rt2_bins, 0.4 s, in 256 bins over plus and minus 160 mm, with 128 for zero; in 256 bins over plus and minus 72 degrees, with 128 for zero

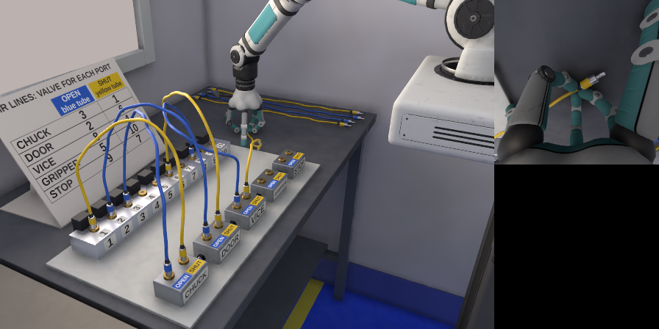R 678 -241 860, 0 0 -100, -73 -69 0, 6, tips 0 -11 133, 112 -37 129, 6 8 133, -7 9 133, -114 -37 128. Base. Camera 54 900 1442, 42 -77 -47, -88 -47 -1

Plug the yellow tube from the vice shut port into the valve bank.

0 128 128 128 128 128 128 255 128 131 126 127 129 129 126 126 126 129 126 126 130 129 129 128 128 128
